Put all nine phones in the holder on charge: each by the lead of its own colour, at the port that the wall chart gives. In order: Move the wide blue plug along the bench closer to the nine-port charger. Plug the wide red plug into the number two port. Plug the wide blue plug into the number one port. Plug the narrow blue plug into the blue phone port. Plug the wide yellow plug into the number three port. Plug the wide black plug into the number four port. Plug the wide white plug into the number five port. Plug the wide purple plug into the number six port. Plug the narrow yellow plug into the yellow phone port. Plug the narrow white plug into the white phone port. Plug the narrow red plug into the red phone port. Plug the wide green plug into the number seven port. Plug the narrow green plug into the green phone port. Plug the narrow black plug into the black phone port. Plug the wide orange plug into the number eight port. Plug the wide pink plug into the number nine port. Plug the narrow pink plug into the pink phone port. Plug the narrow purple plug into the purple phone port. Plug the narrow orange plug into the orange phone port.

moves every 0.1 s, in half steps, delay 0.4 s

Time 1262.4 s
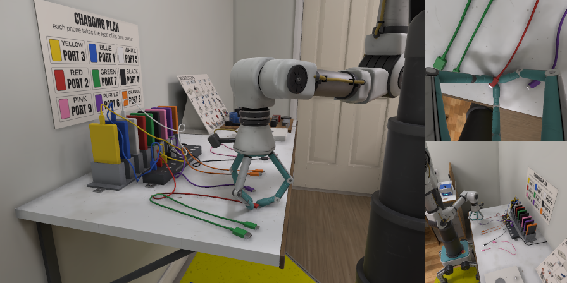C514 R521574384500600500548500588013t500486666i511507667m490507666e604503423

Rt500498500i502501500m498501500
Rt500498500i503501500m497501500
Rt500497500i503501500m497501500
Rt500495501i504502501m497501500
R502502501i504502501
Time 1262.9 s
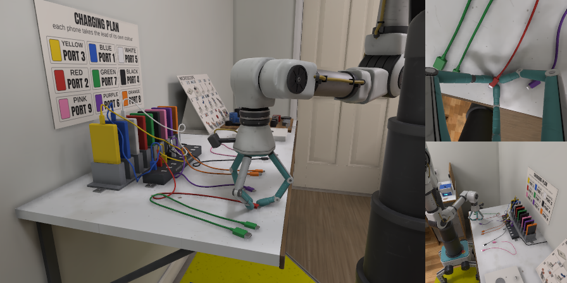C514 R521574384500600500548500588015t500485666i511508667m489507666e604503423

Rt500496501
hold
hold
hold
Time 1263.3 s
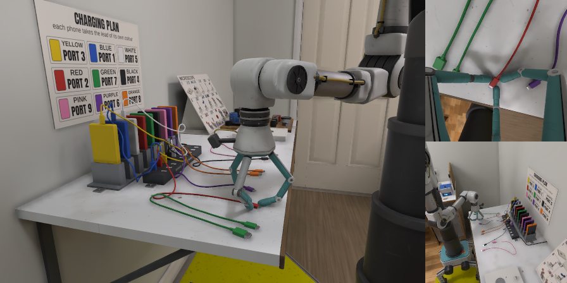C514 R521574384500600500548500588023t500481666i516510667m485509666e604503423

R502496501t500499501
R502488501
R502480501t500500501m499501500
R502474501t500502500m498501500
R502462501
R502448501m498501500
